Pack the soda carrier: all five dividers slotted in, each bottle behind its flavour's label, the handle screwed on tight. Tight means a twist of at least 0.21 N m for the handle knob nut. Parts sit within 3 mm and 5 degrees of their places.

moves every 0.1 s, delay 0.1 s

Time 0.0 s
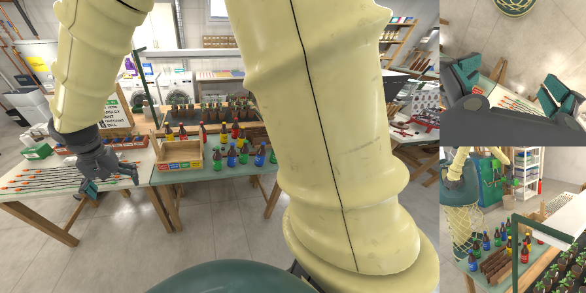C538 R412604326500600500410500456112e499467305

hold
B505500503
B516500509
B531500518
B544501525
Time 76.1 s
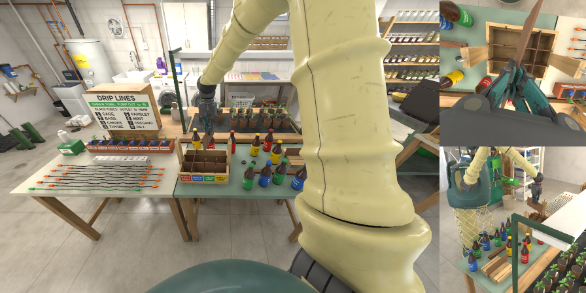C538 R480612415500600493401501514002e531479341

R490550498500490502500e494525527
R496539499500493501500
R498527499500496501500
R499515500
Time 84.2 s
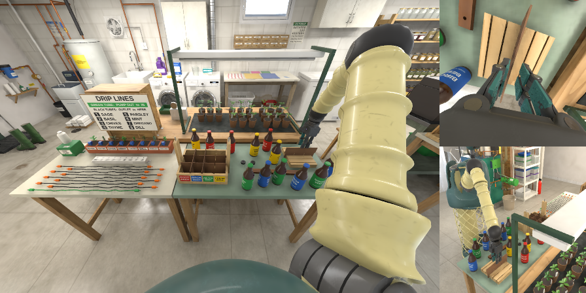C539 R635649440500600500501500600022e592511357

hold
hold
hold
hold
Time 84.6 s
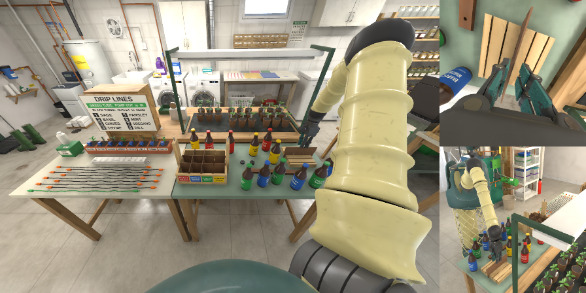C539 R633648439500600500500500600022e590509356

hold
hold
R499502500
hold
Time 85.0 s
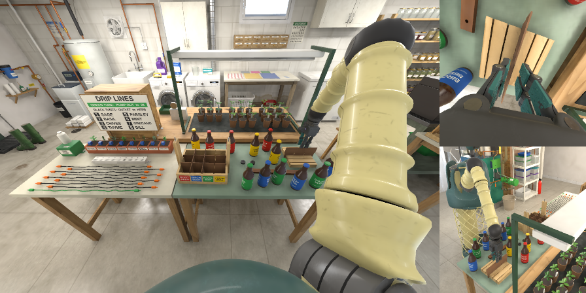C539 R634647440500600500500500600022e592510357

hold
hold
hold
R503509500
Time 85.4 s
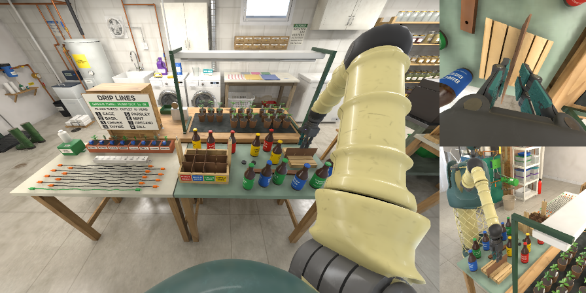C538 R636648441500600500500500600022e596512359

R501513499
R499515498
R498515499
R498514498
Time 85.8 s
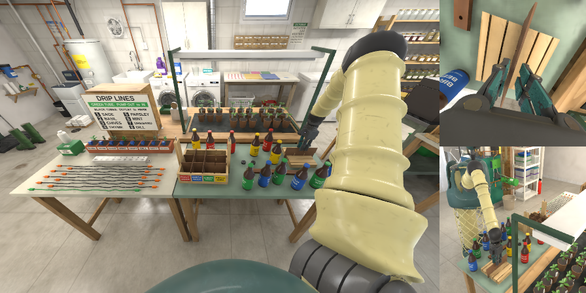C539 R636655441500600500500500600022e595516360

R498510499
R498504499
hold
hold
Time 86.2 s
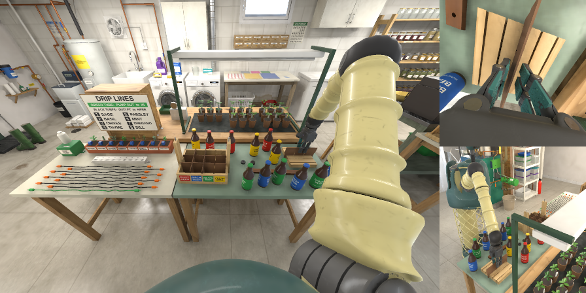C539 R635658440500600500500500600022e594517360

R498499498500500500478
R498499499
hold
hold
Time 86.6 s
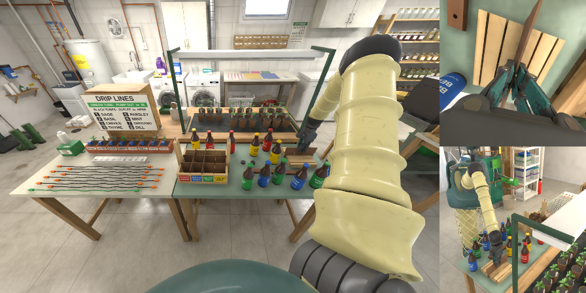C539 R635658440500600500500500600002e594517360

hold
hold
hold
hold
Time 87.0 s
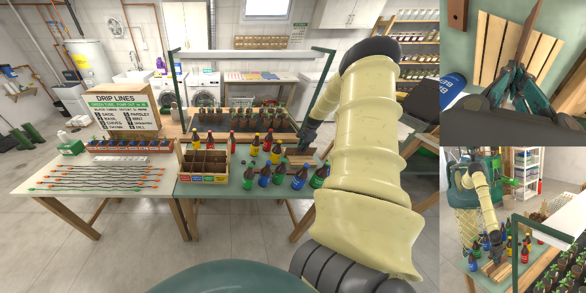C539 R636657441500600500500500600002e596517361

hold
hold
R503501500
R503501500
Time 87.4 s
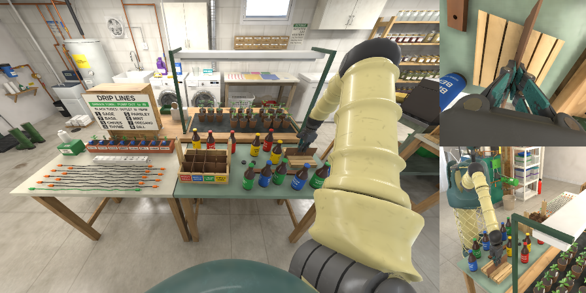C538 R637658441500600500501500600002e597518362

hold
hold
R500488500
R500473500
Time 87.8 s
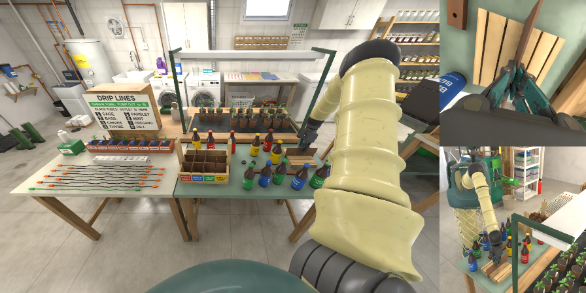C539 R637656441500600500501500600002e597518361

R498457500500496500500
R494446498500492500500
R489441496500490500500e497467479
R483441495499488499500e496470479
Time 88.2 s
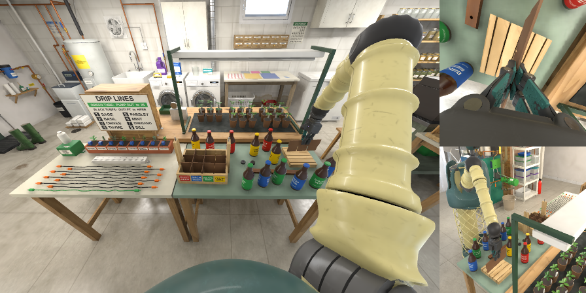C539 R634637440499600500491500600002e592504352

R476443494499488499500
R469446493499487500500
R463452492499487500500
R459457491499487500500
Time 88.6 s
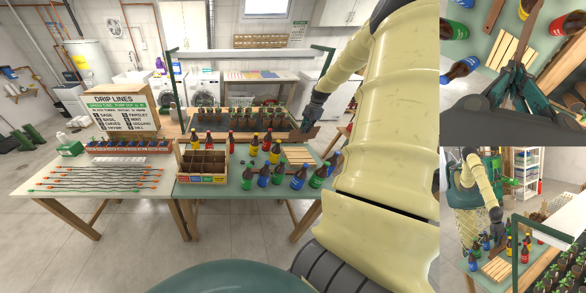C539 R622615437500600499473501596002e584489341

R455463490499487500500
R453469490499488501500
R451475490499488501500e492487487
R452480490499487501500e491487487
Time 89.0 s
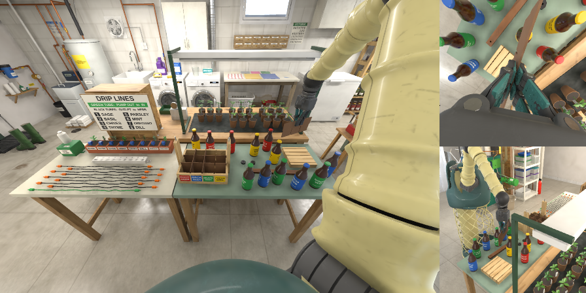C538 R605600434500600499456501590002e580479335

R454485490499487501500e487486487
R454488491499488501500e485486487
R449488489499488501500
R444487487499487501500
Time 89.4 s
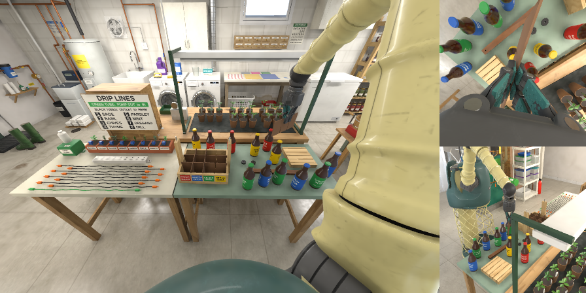C539 R584595429500600498440502580002e572473329

R442488486499487501500
R444490488499488501500
R445493489499488501500
R447496490499488501500e485493494
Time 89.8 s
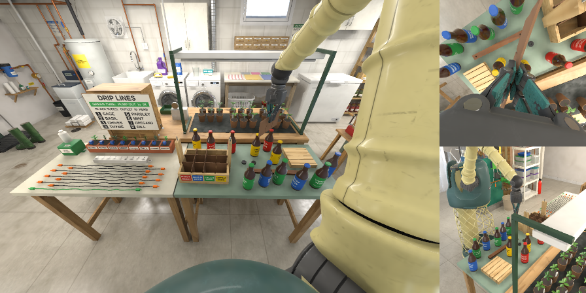C538 R557591424500600496424503565002e564468325

R445495490499488501500
R444493490500487501500
R444494490500487501500
R445496491499488501500
